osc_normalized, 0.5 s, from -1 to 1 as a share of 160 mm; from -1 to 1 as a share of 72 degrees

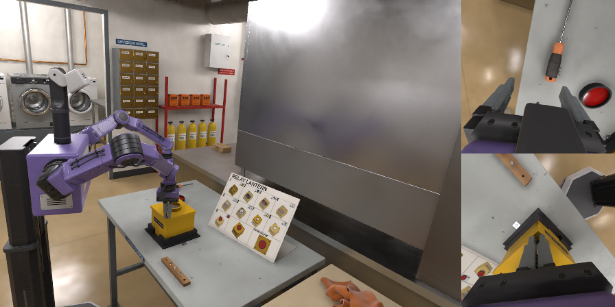R 465 -112 148, -1 0 -100, -97 23 1, 8. L 538 521 93, 0 0 -100, 41 -91 0, 94. Base. Camera 301 -1344 809, 32 90 -28, 95 -31 8

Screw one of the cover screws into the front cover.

[0.001, 0.000, 0.006, 0.000, -0.003, -0.816, 1.00, 0.000, 0.000, 0.000, 0.000, 0.000, 0.000, -1.00, 0.000, 0.000, 0.000]
